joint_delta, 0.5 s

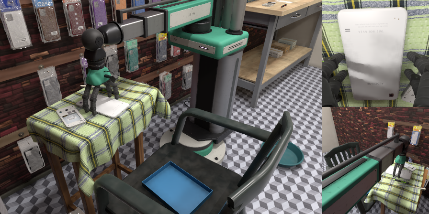R joints -7 100 100 0 -90 -9, 726 81 748, 0 1 -100, 96 27 0, 114, tips 18 -65 146, 18 65 147, -18 65 147, -18 -65 147. Torso joints 664. Camera 1144 822 1246, -60 -60 -53, -71 71 0

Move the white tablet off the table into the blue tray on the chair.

R499500500497499501500t500500500i500500500m500500500r500500500 T497
